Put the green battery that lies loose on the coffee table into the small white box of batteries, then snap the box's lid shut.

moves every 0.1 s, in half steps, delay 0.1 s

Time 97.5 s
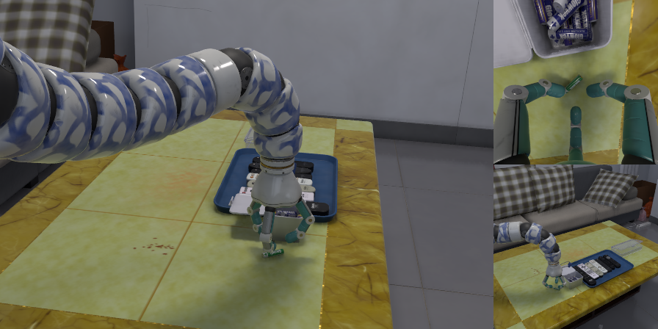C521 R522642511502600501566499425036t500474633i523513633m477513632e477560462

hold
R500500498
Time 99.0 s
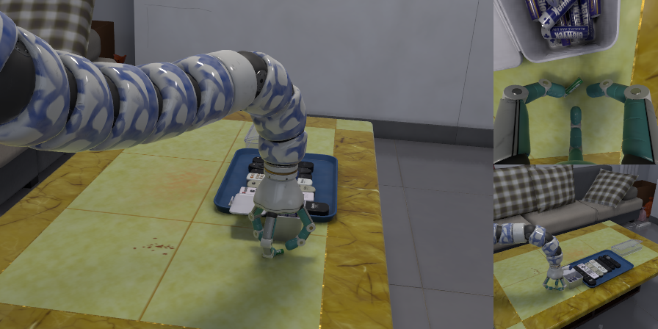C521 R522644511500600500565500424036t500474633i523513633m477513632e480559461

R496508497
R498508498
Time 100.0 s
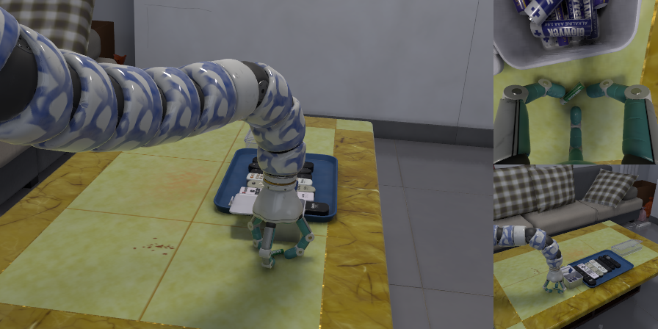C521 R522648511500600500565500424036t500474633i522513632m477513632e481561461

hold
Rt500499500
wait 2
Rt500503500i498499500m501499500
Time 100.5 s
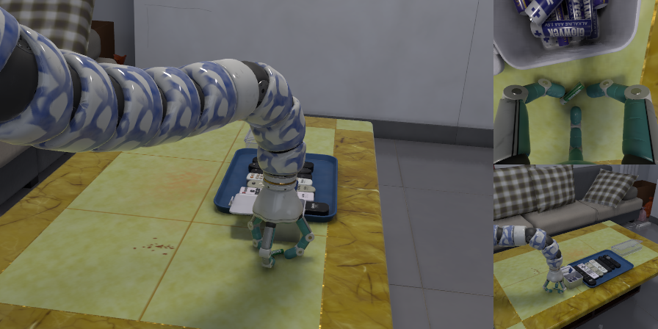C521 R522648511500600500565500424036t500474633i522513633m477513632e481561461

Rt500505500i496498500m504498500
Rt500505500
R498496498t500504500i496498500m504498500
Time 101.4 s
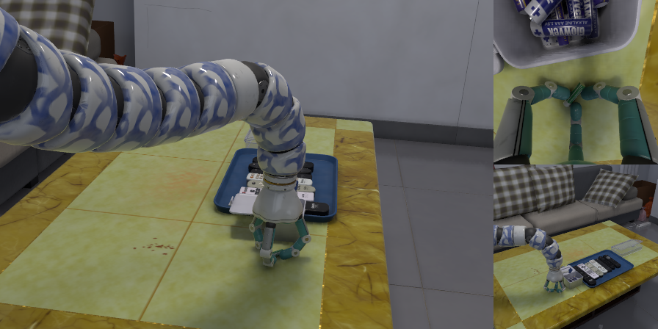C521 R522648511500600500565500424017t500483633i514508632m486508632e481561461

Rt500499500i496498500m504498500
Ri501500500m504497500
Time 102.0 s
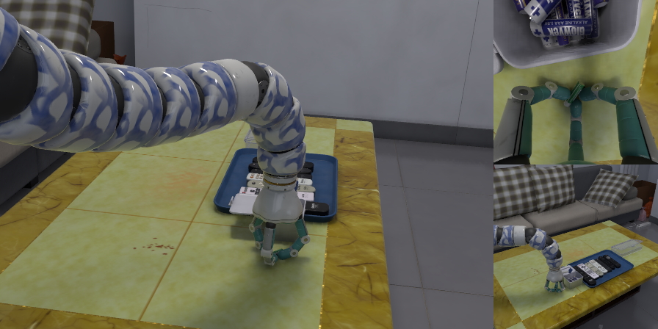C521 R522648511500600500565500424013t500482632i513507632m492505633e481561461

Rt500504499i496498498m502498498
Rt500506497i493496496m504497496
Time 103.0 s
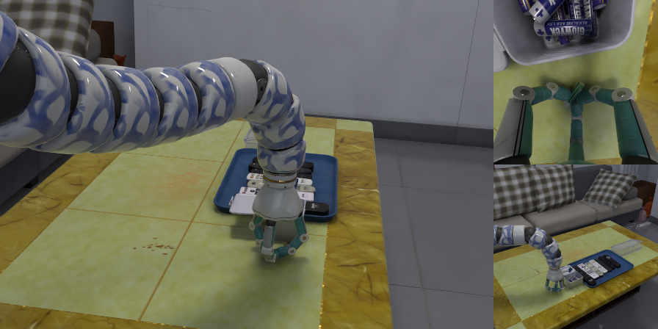C521 R522646511500600500565500424007t500484632i508506630m494505631e479560461

R505434517515504487500e453482490
R508420530525508481500e438480493
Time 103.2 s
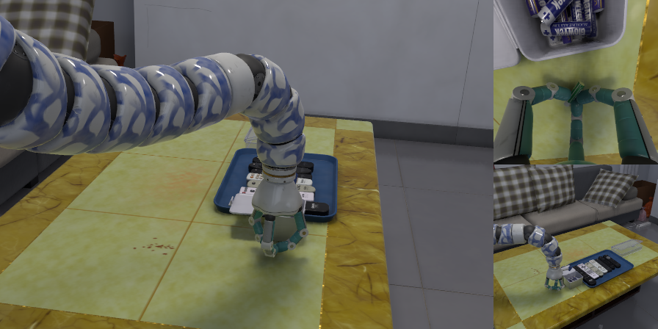C521 R522642511502600502564500424006t500484632i508506630m495505631e475559460

R510418539527512479500e432484502
R516428550526516481500e451488510
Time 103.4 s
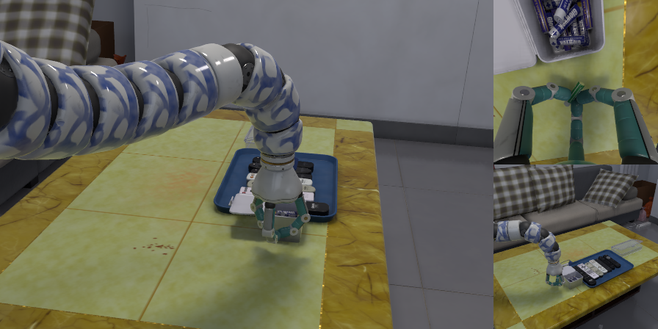C521 R522635515508599510563503422006t500484632i508506630m495505631e469557460

R518442561524522485500
R521460574522526490500
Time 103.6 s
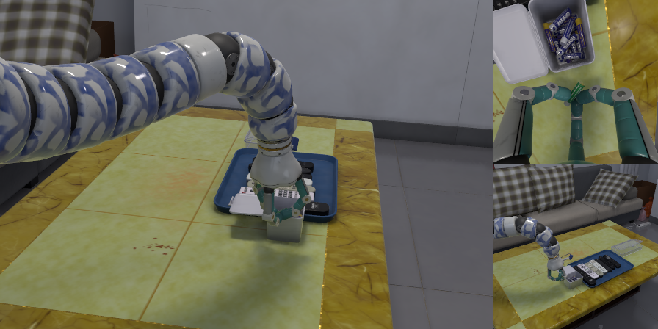C521 R524628520514597518559506419006t500484632i508506630m495505631e466556462

R523470585522530494500
R523490585519528498500
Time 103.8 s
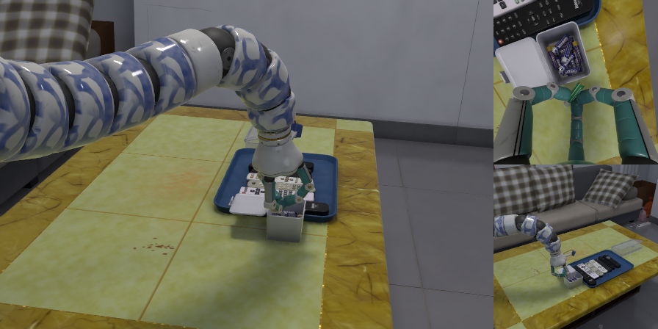C521 R527625527518596523551510415006t500484632i508506630m495505631e468555463

R522506582517524497500
R517518563513516499500
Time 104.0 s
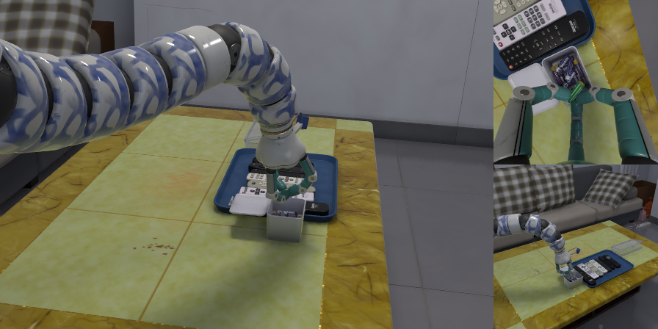C521 R529624535521594526544515411006t500484632i508506630m495505631e474553465

R512522541508510500500e540490513
R505520517e526492501
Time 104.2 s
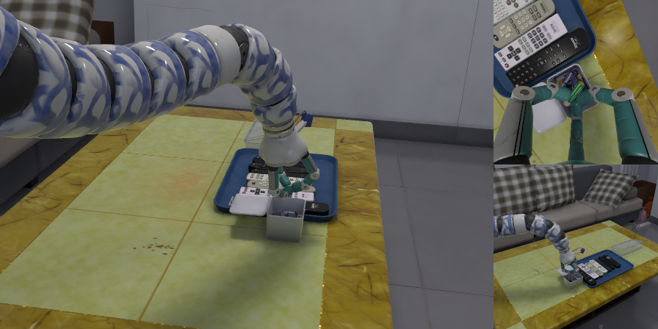C521 R530627541523593527540517410006t500484632i508506630m495505631e477552467

R503508507504502499500e517496497
Re508498493
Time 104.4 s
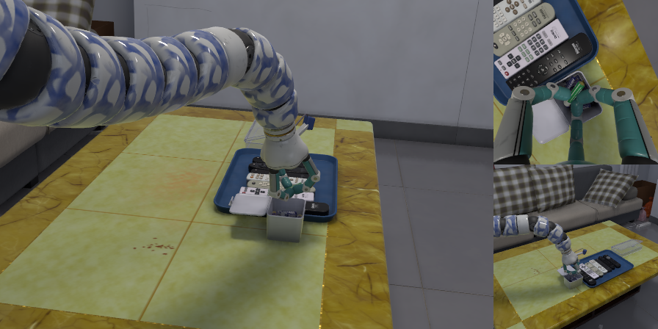C521 R531628542523593528538518409006t500484632i508506630m495505631e479551467

R498500498
hold
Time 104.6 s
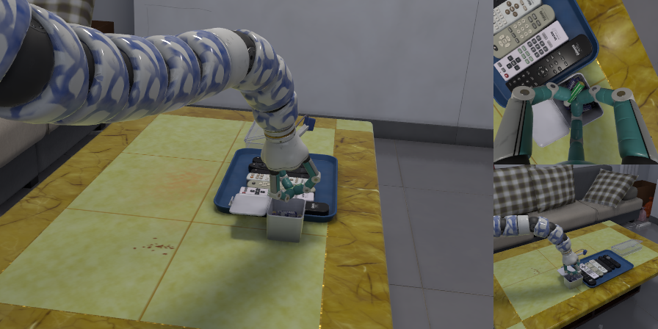C521 R531629542523593529538518409006t500484632i508506630m495505631e479551467

hold
R498500500
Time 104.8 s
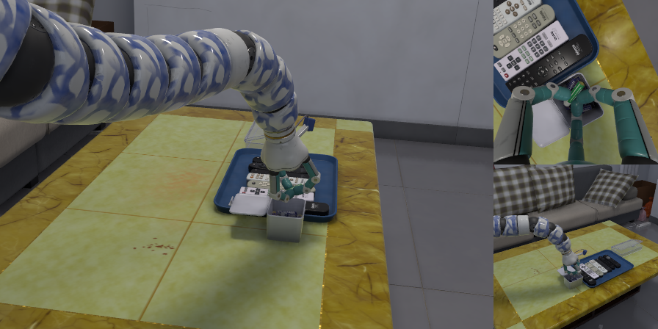C521 R531629542523593529538518410006t500484632i508506630m495505631e479551467

R496502501
R493506503
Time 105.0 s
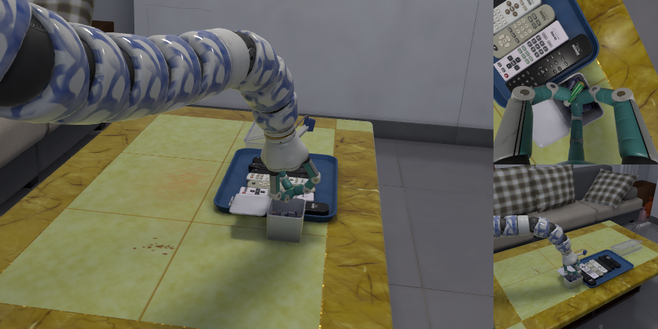C521 R531629542523593529538518410006t500484632i508506630m495505631e479551467

R496506501
R498508500
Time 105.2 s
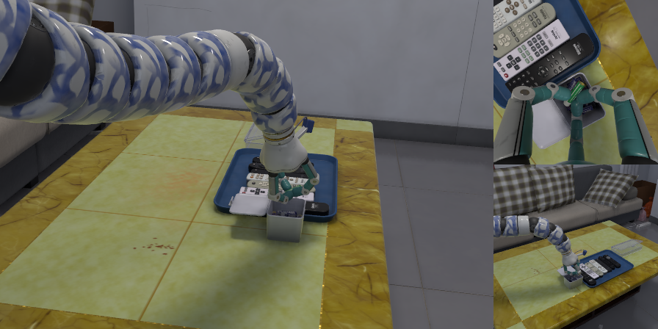C521 R530630543523593529538518410006t500484632i508506630m495505631e479551467

R500508500
R500508500
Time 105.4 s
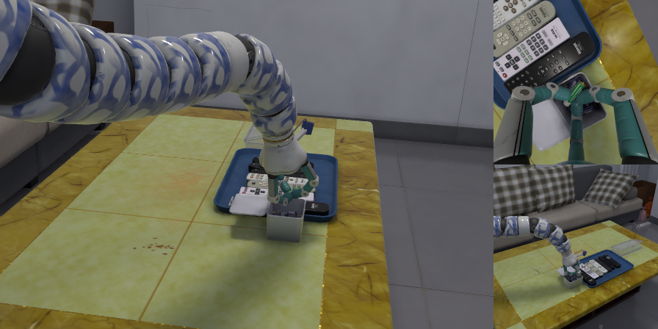C521 R530632543523593529538518410006t500484632i508506630m495505631e479552467

R500508498
R500508498
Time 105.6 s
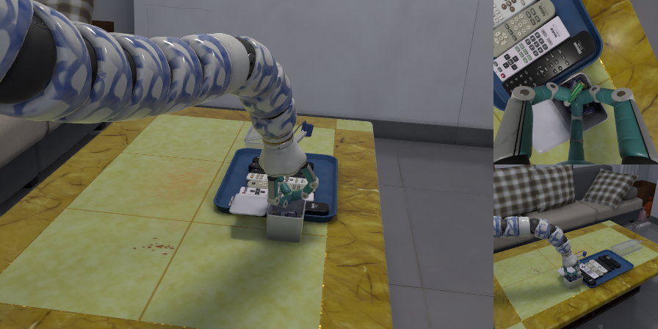C521 R531633543523593529538518410006t500484632i508506630m495505631e480552467

R498508498
R498508500
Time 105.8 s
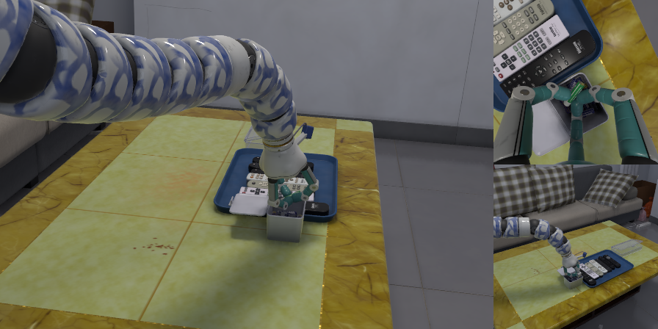C521 R531634543523593529538518410006t500484632i508506630m495505631e480552467

R498510500
R498510500
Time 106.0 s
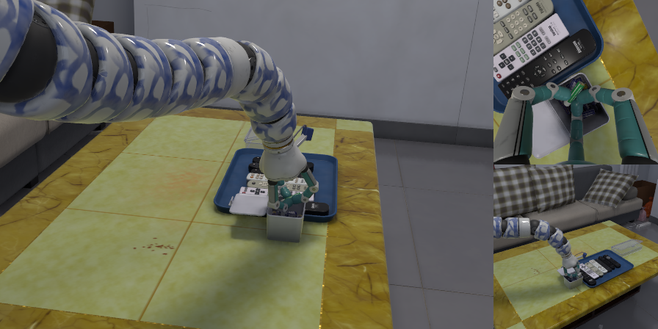C521 R531635543523593529538519410006t500484632i508506630m495505631e480553467

R498510498
R496508497
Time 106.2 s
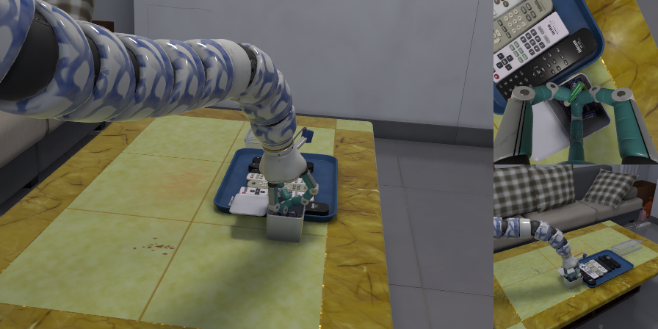C521 R531636543523593529538519410006t500484632i508506630m495505631e481553467

R498508498
R498506500
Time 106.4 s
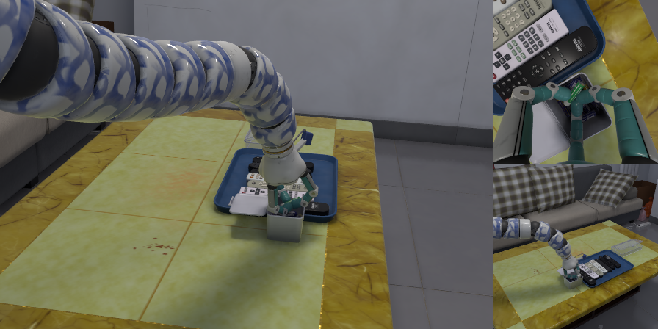C521 R531637543523593529538518410006t500484632i508506630m495505631e481553467

hold
R498496498
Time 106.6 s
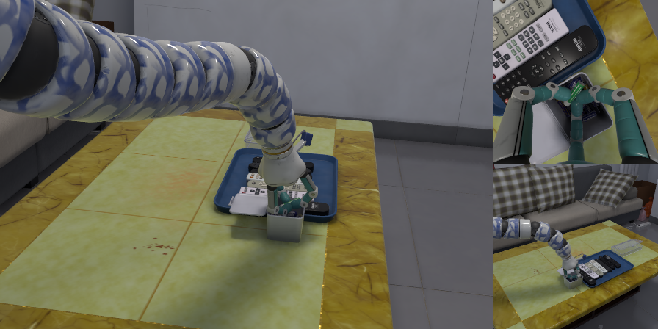C521 R531637543523593529538518410006t500484632i508506630m495505631e481553467

hold
hold
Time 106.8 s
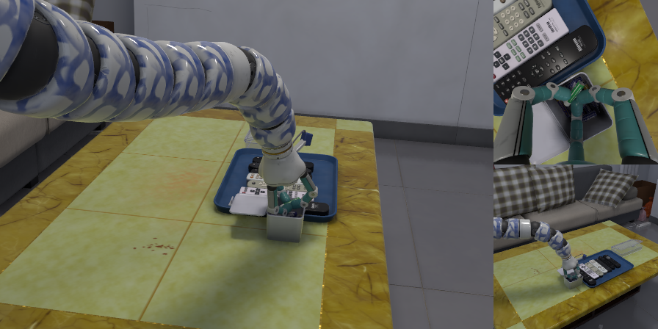C521 R531637543523593529538518410006t500484632i508506630m495505631e480554467

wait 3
Rt500505498i498497498m503496497
Rt500501499i502500500m497500499
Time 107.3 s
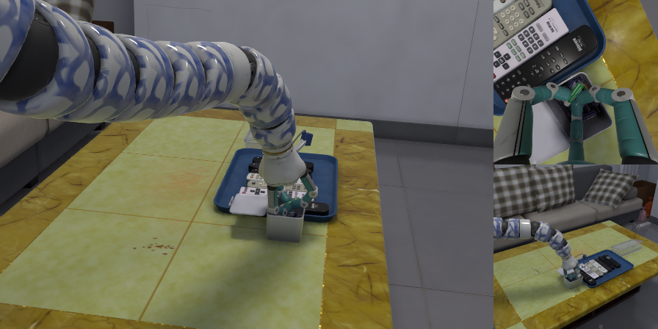C521 R531637543523593529538518410006t500484632i508506630m495505631e481553467

R498496500t500498500i508503502m491503501
Rt500496500i509504502m488504501
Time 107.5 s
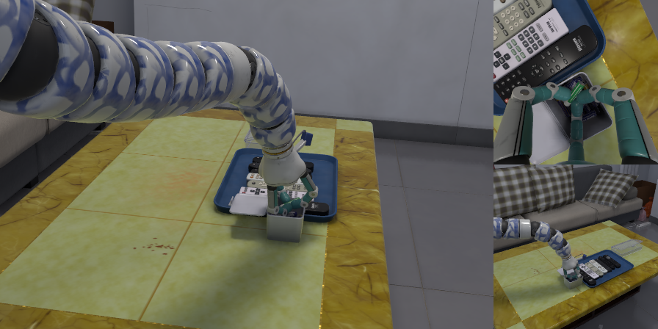C521 R531637543523593529538518410010t500483632i509507631m492506631e481553467

Ri510504502m489504502
Ri507504502m494503501
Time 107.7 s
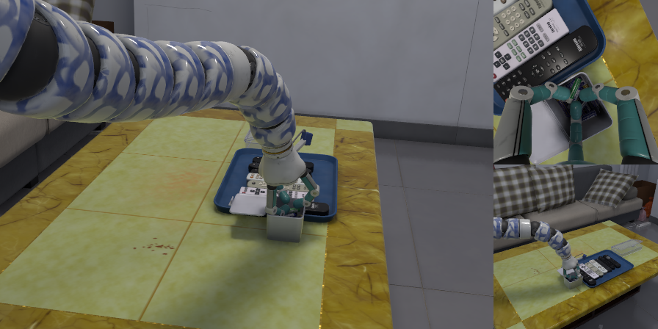C521 R530636543523593529538518410020t500481632i515509632m485509632e480553467

Ri506503502
Rm497501501
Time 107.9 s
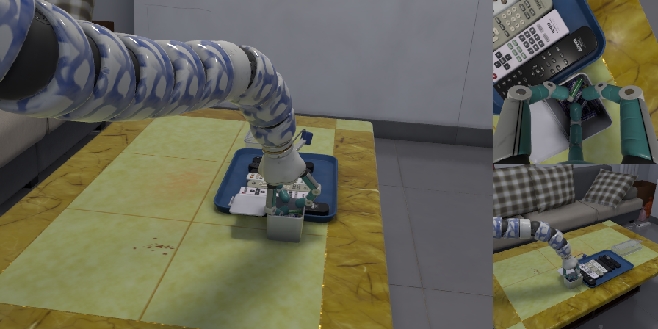C521 R530636543523593529539518410023t500480632i517510632m484510632e481553467

Rm497501501
R498496498
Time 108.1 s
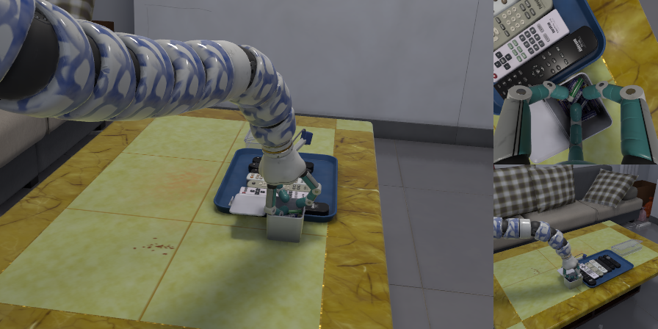C521 R530636543523593529539518410024t500480632i518510632m484510632e481553467

R498492498m497501501
R499484496i502502502m497501501
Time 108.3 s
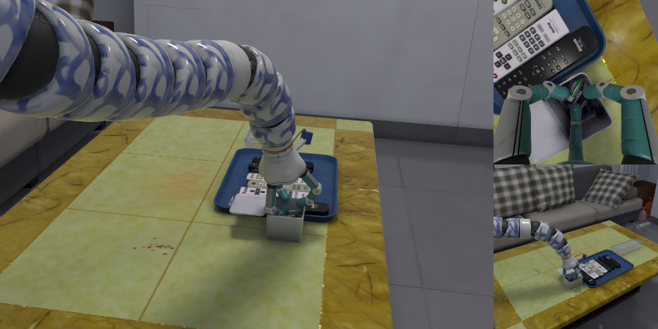C521 R530636543523593529539518410026t500480632i519510633m482510633e481553467

R497472495
R495458495i498500500m501500500
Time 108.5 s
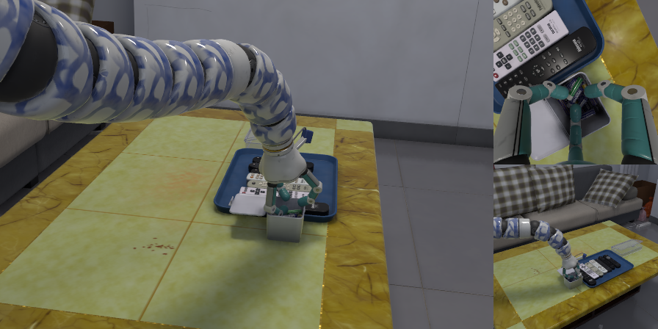C521 R530634542523593529538518410028t500480632i520511634m481511633e480553467

R495450495i497499499
R497448495i497498499
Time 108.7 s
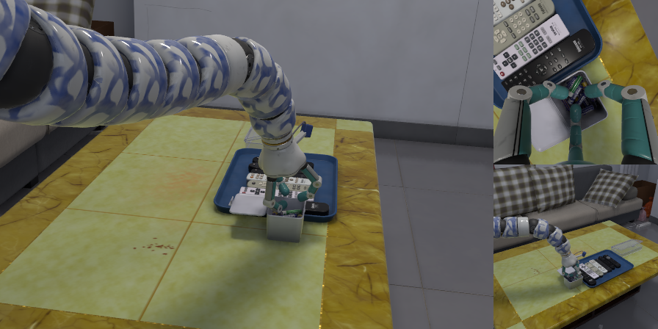C521 R530630542523593529538519410027t500480632i519511634m482511633e478552466

R495460497
hold
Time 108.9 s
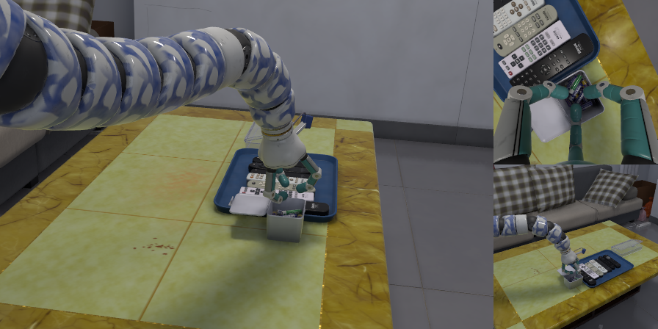C521 R530626541523593529538519410025t500480632i518510633m482511633e477551466

hold
R498494500
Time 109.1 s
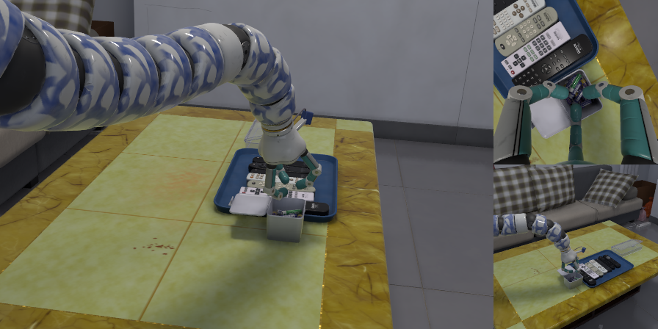C521 R530625541523593529538518410025t500480632i517510633m482511633e476551466

hold
hold
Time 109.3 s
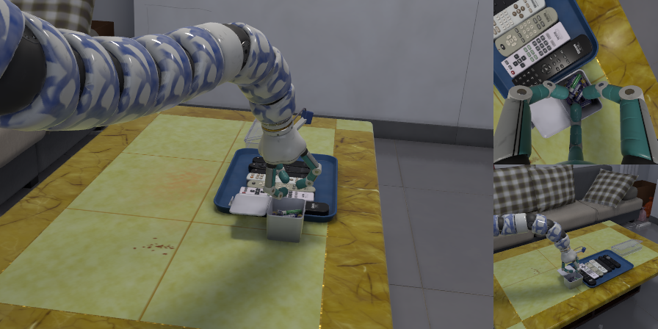C521 R530625541523593529538519410025t500480632i517510633m482510633e476551466

R482494496501492496500t500488501i511506500m490506500
R467492493500486490500t500485507i521512514m479512514e458506485
